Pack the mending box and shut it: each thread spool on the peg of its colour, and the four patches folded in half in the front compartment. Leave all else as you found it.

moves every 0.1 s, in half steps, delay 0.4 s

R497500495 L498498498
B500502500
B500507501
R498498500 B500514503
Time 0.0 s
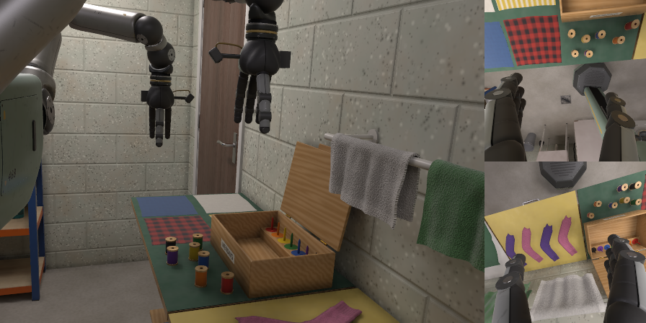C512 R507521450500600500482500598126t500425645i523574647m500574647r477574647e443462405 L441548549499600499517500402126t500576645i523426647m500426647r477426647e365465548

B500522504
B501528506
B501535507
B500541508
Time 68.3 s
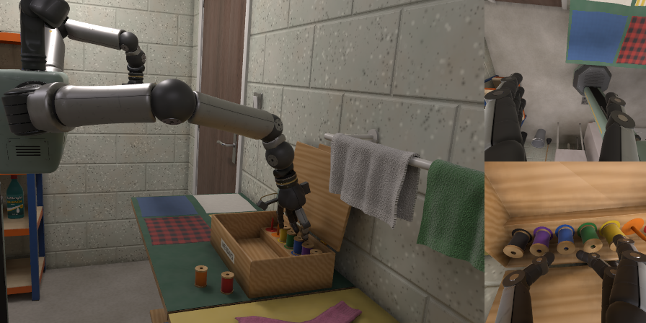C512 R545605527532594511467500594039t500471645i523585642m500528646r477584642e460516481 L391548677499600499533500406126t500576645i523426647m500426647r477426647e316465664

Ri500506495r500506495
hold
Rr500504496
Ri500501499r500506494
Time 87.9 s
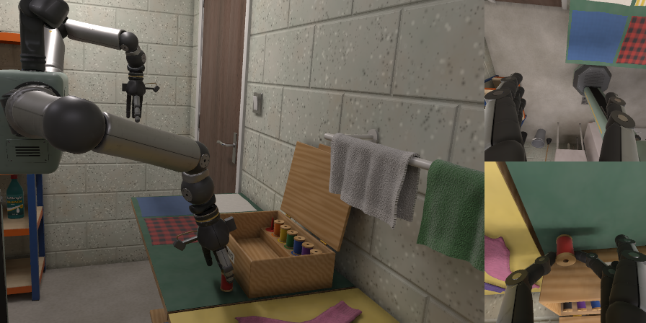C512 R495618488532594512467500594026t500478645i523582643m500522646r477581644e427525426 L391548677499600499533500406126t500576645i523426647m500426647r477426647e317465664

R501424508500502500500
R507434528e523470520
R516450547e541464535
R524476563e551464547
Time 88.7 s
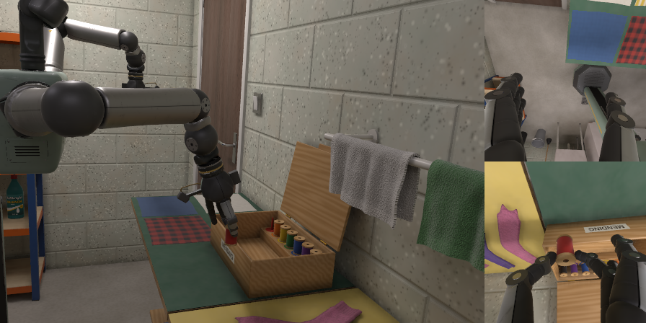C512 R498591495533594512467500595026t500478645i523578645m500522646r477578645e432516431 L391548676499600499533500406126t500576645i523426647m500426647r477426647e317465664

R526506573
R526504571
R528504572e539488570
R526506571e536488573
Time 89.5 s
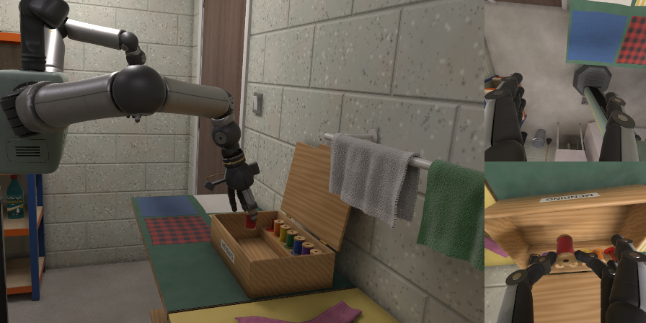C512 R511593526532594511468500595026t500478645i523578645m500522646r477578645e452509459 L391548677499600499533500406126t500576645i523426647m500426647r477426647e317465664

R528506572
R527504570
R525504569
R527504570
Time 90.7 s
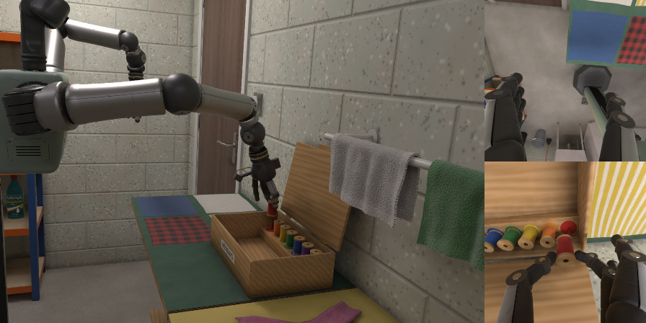C512 R528598570532594511468500595026t500478645i523578645m500522646r477578645e461514505 L391549677499600499533500406126t500576645i523426647m500426647r477426647e316465664

hold
hold
R499500494
hold
hold
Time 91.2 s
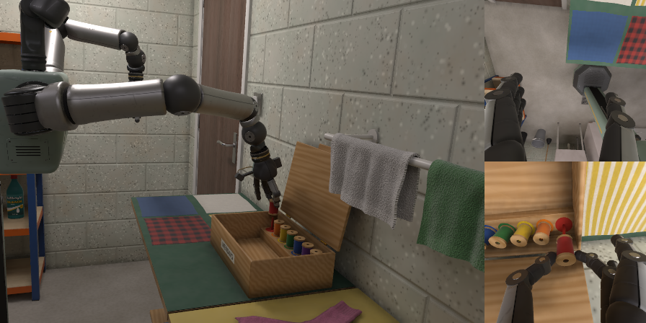C512 R529598572533594511468500595026t500478645i523578645m500522646r477578645e461514506 L391548677499600499533500406126t500576645i523426647m500426647r477426647e316465664

R498498498
hold
hold
R498500498
R496504499
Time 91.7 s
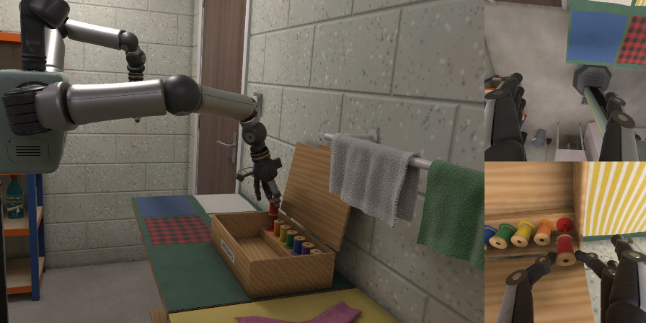C512 R529598571533594511468500595026t500478645i523578645m500522646r477578645e461514506 L391549677499600499533500406126t500576645i523426647m500426647r477426647e316465664

R496508499e499500508
R496510499
R498508498
R498510498
R499510496
R499510496
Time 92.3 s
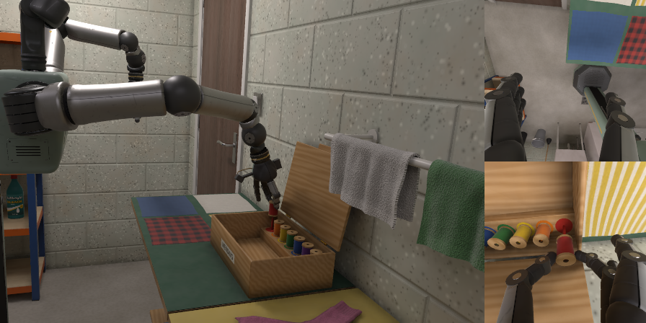C512 R529599571533594511467500595026t500478645i523578645m500522646r477578645e460514506 L391549677499600499533500406126t500576645i523426647m500426647r477426647e316465664

R499510496
R498508498
R498506498
hold
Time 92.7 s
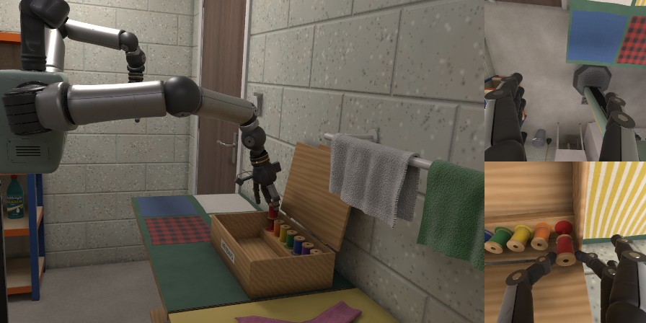C512 R529602571533594511467500595026t500478645i523578645m500522646r477578645e461515506 L391549677499600499533500406126t500576645i523426647m500426647r477426647e316465664

hold
hold
Rt500504499m500494499
Rt500499500m500499500
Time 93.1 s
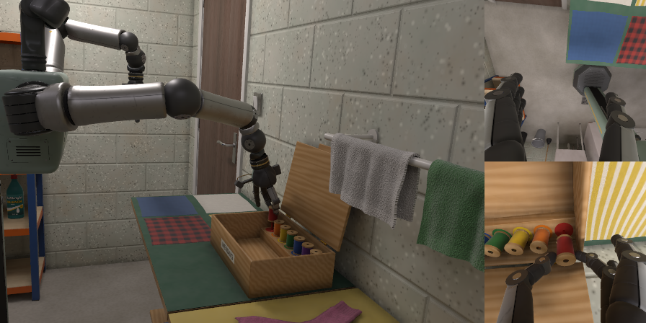C512 R529604571533594511467500595026t500478645i523578645m500522646r477578645e461516507 L391549677499600499533500406126t500576645i523426647m500426647r477426647e316465664

Rm500501500
Rt500499500
Rt500499500m500501500
Rt500499500
Rt500494500i500502499m500505500r500502499
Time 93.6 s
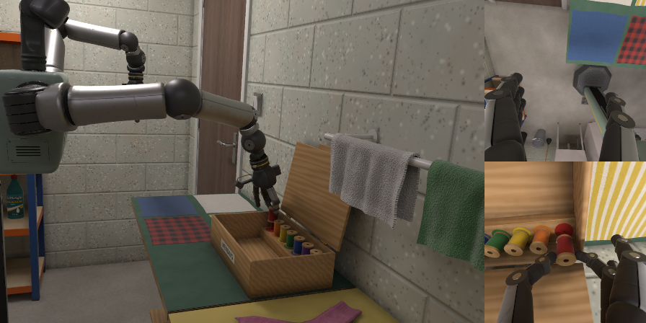C512 R529604571533594511467500595028t500477645i523578645m500523646r477578645e461516507 L391548677499600499533500406126t500576645i523426647m500426647r477426647e316465664

Rt500493500i500512494m500507500r500513493
Ri500517491m500505500r500517491
Rt500496500i500514492r500516490
Ri500513491r500512491
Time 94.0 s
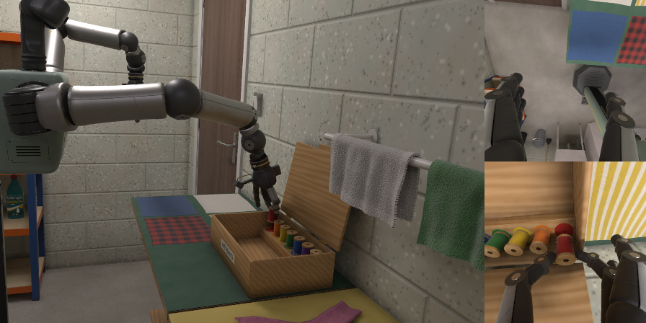C512 R529604571533594511468500595031t500476645i523578645m500524646r477578645e461516507 L391549677499600499533500406126t500576645i523426647m500426647r477426647e316465664

Ri500509493r500504496
Ri500507494
Rr500504497
Ri500502498r500505496
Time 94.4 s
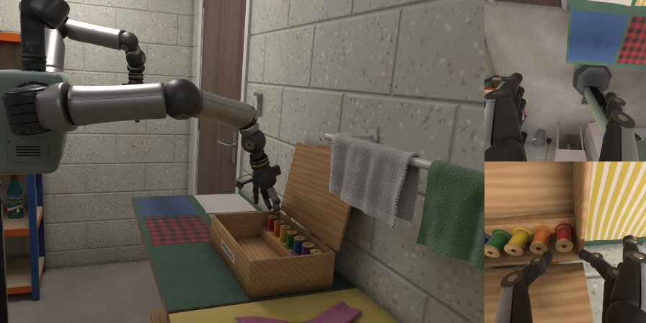C512 R529604571533594511467500595043t500469645i523594637m500530646r477595636e461516507 L391549677499600499533500406126t500576645i523426647m500426647r477426647e316465664

Ri500503497
Rr500504497
Rr500504496
Rr500504496 L496500497500498500500
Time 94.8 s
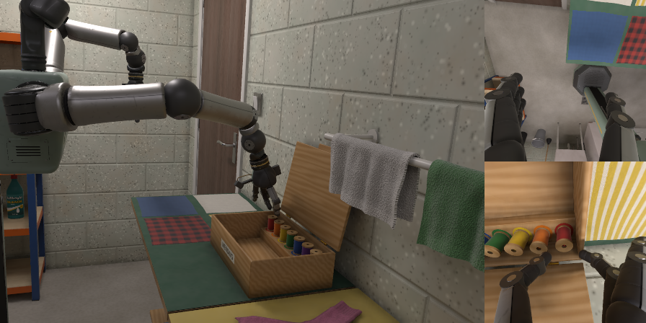C512 R529604571533594511467500595043t500469645i523600632m500530646r477596635e461516507 L391549677499600499533500406126t500576645i523426647m500426647r477426647e316465664

L492502499496494497500
L489504502494488497500
L485508504492484497500
L483512503491480494500
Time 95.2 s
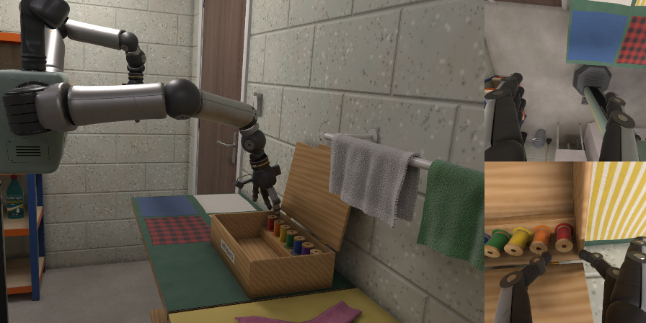C512 R529604571533594511467500595043t500469645i523600631m500530646r477600631e461516507 L391549677499600499533500406126t500576645i523426647m500426647r477426647e316465664

L482516501489476494500
L480520501485474493500
L482526497483472495500e472542524
L485530493479468494500e474548524
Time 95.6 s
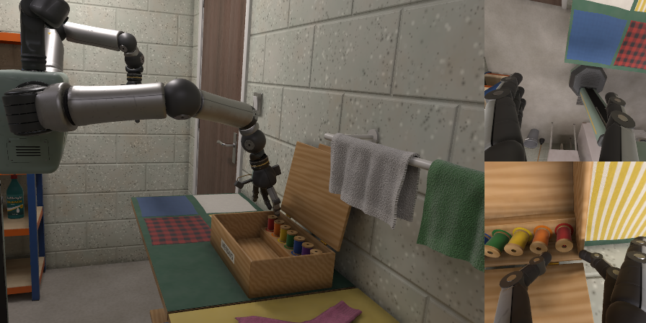C512 R529604571533594511467500595043t500469645i523600631m500530646r477602629e461516507 L389550678502600494542494409126t500576645i523426647m500426647r477426647e312470667

L488536488476466496500e473558530
L493540485474466498500e478568535
L502548478470466499500e483578538
L511552469468466499500e492586537
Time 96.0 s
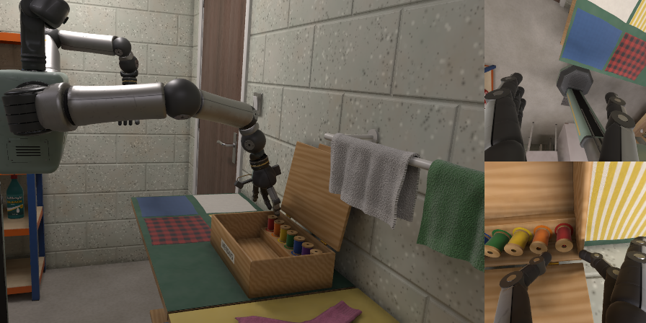C512 R529604572533594511467500595043t500469645i523600631m500530646r477602629e461516507 L386556678508598484559482422126t500576645i523426647m500426647r477426647e304480672

L523552463469468503500e501594541
L532554457467470504500e517598542
L543556451468472507500e530600540
L554552444470474511500e544594538
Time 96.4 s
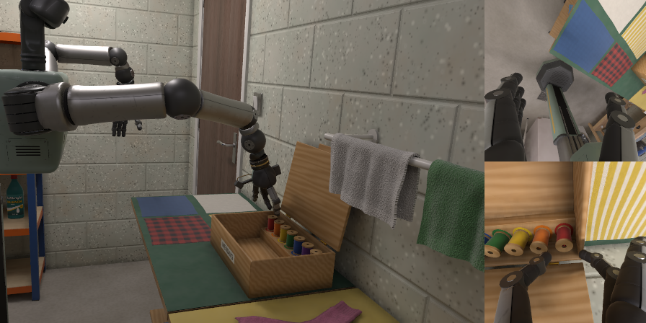C512 R529604571533594511467500595043t500469645i523600631m500530646r477602629e461516507 L386565674517593466576466445126t500576645i523426647m500426647r477426647e299496679

L562550436471478513500e561590535
L567548428475480516500e572586531
L572544421479482519500e585580527
L571538415482486521500e596566519
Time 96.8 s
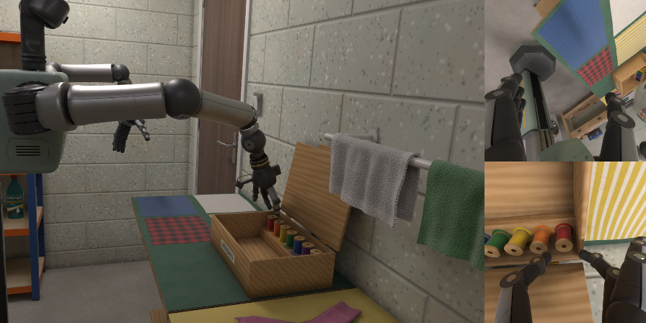C512 R529604572533594511467500595043t500469645i523600631m500530646r477602629e461517507 L394577664522583449588460473126t500576645i523426647m500426647r477426647e305516687

L570530409486490522500e604546512
L565526406492490523500e608536506
L561524403498492524500e618522500
L555522404504494525500e623508493
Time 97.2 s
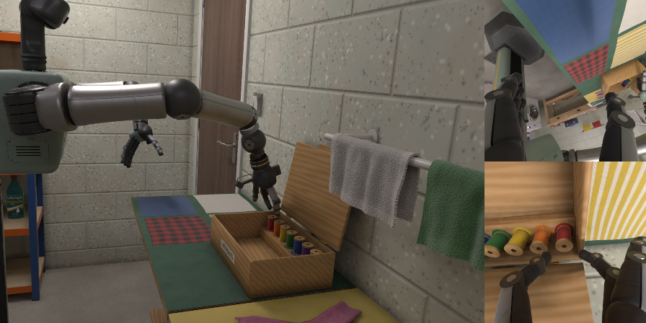C512 R529604571533594511468500595043t500469645i523600631m500530646r477602629e461516506 L409588648519576437595470493126t500576645i523426647m500426647r477426647e322533693

L550518411508494524500e622498484
L541518418514494523500e616484477
L533518425519492521500e610470472
L529516438523492518500e603458467
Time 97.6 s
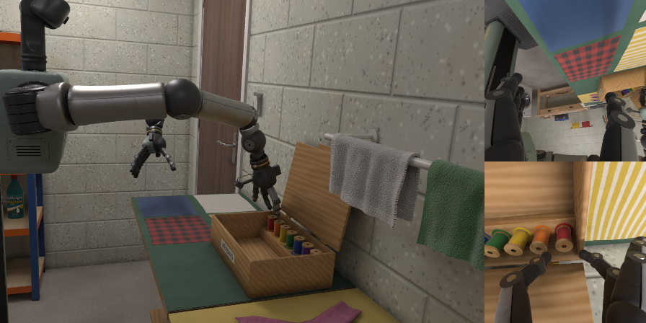C512 R529604571533594511468500595043t500469645i523600631m500530646r477602629e461516506 L423594627509575435599488500126t500576645i523426647m500426647r477426647e347538693

L525514449526490517500e597454464
L523516461530490513500e591450457
L519516473531490509500e576446456
L519512483532488505500e567446455
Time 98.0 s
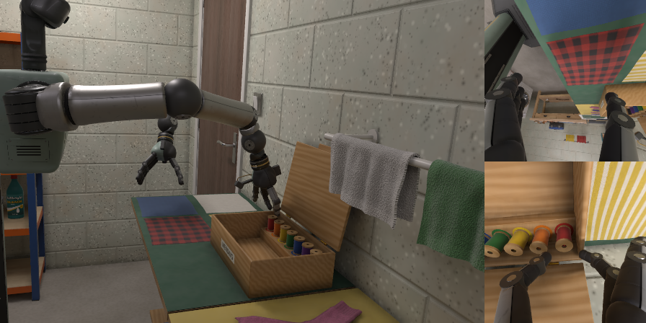C512 R529604571533594511468500595043t500469645i523600631m500530646r477602629e461516506 L431599611498583444600505504126t500576645i523426647m500426647r477426647e370532687

L517508493530488503500e556446455
L516508499530488501500e551446454
L517506507529488499500e542452454
L516502511527488498500e536454455
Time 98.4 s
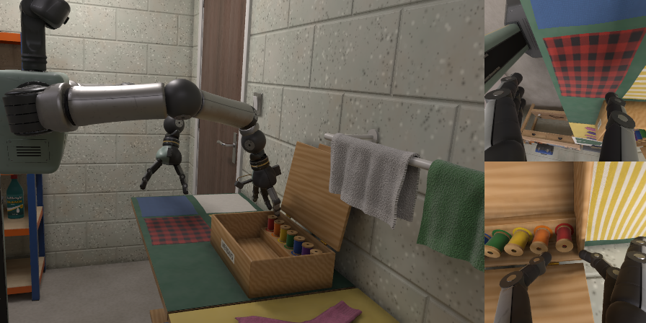C512 R529604571533594511467500595043t500469645i523600631m500530646r477602629e461516506 L436603604494593463598512513126t500576645i523426647m500426647r477426647e386521677

L514500513523488498500e529460460
L512500512519490497500e522466465
L510498512515492494500e517472470
L508496512513494496500e514480476
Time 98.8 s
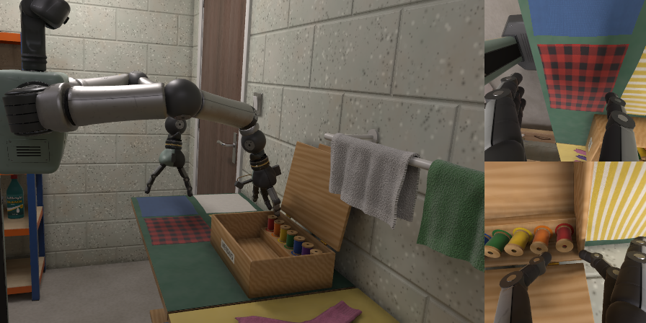C512 R529604571533594511468500595043t500469645i523600631m500530646r477602629e461516506 L440605606496599484597508525126t500576645i523426647m500426647r477426647e395509668

L505496507509496497500e511488482
L501498504
L500498502502500498500
hold
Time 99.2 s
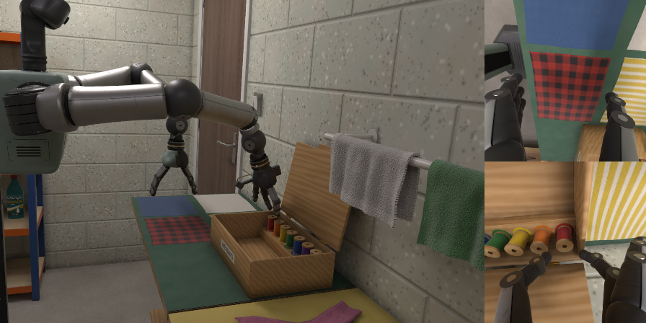C512 R529604571533594511467500595043t500469645i523600631m500530646r477602629e461516506 L443605609499600497595502532126t500576645i523426647m500426647r477426647e398503662

hold
hold
hold
L496498497
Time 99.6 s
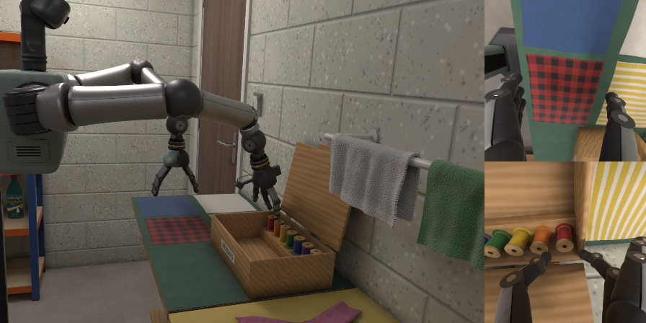C512 R529604571533594511467500595043t500469645i523600631m500530646r477602629e461516506 L444604610500600500594500533126t500576645i523426647m500426647r477426647e399502661

hold
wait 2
R492490499
R486478500
R477464502500498500500
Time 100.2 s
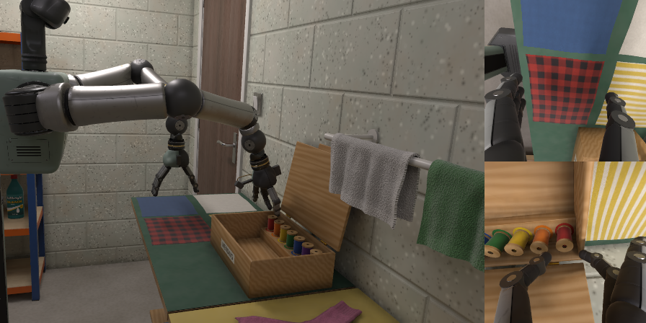C512 R529604571533594511467500595043t500469645i523600631m500530646r477602629e461516506 L444604610500600500594500533126t500576645i523426647m500426647r477426647e399502661

R469454505500496502500
R459456503497492504500
R455468500493484503500
R451480500491476503500 L498498500
R447488501491470505500
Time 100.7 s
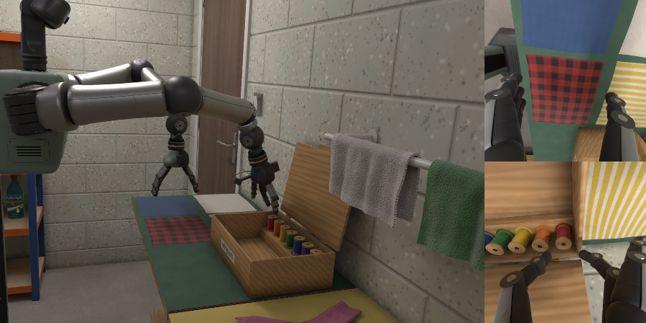C512 R526599572533594512466500594043t500469645i523600631m500530646r477602629e460512504 L444604610500600500594500533126t500576645i523426647m500426647r477426647e399502661

R447494499489468506500
R447494499489468506500e495482503
R447496501489470504500
R445494501489468504500
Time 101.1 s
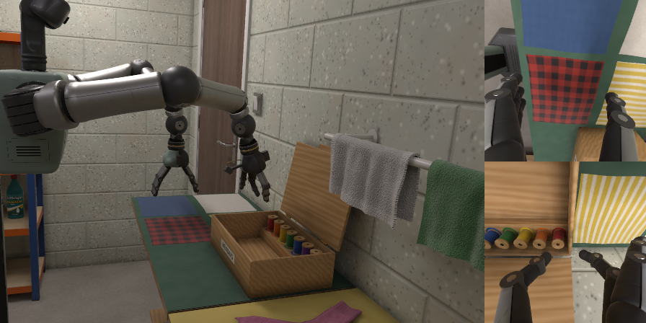C512 R516593572529595512454503589043t500469645i523600631m500530646r477602629e460508500 L444604610500600500594500533126t500576645i523426647m500426647r477426647e399502661

R445496499489468504500
R445498499489468504500
R445502499489468506500
R448504497489468506500
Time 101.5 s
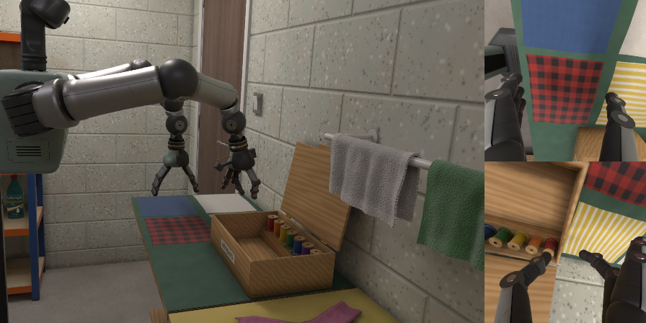C512 R505592573523597510434508575043t500469645i523600631m500530646r477602629e459504500 L444604610500600500594500533126t500576645i523426647m500426647r477426647e399502661

R450506497491468505500
R454508498495468505500
R456508497495468505500
R456510495495468505500e498494502
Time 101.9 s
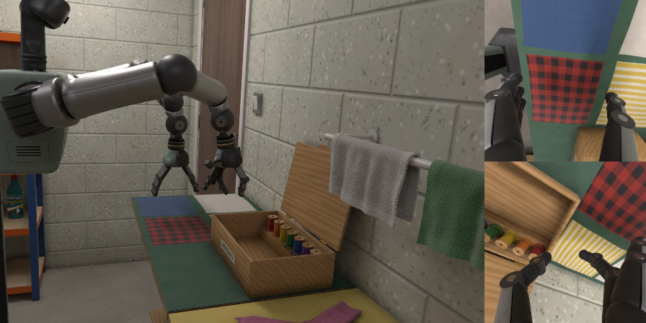C512 R493592572517598507418511556043t500469645i523600631m500530646r477602629e458502500 L444604610500600500594500533126t500576645i523426647m500426647r477426647e399502661

R454512494495466505500
R454514494495466505500
R456516495495468505500
R456518495495468505500
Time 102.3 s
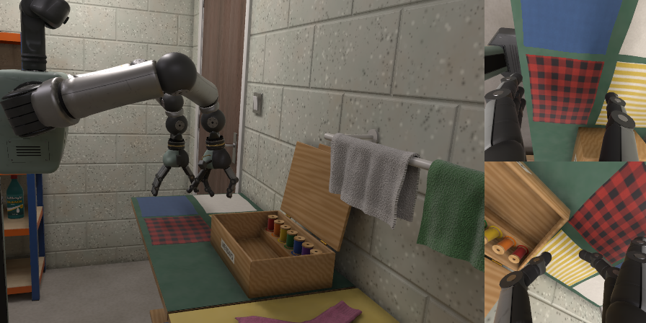C512 R484594572512599506406510533043t500469645i523600631m500530646r477602629e458501499 L444604610500600500594500533126t500576645i523426647m500426647r477426647e399502661

R454516494495466505500
R454516494495466505500
R454516494495468505500
R456516495495468505500
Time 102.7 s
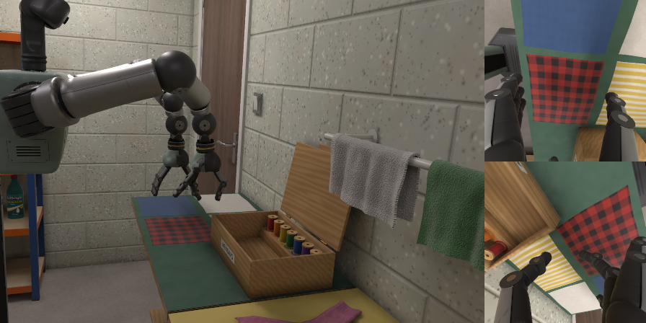C512 R474598571507600505401507509044t500469645i523600631m500530646r477602629e458501499 L444604610500600500594500533126t500576645i523426647m500426647r477426647e399502661

R462514496497472504500
R468512497497478504500
R476508496497484504500
R482506497498488502500
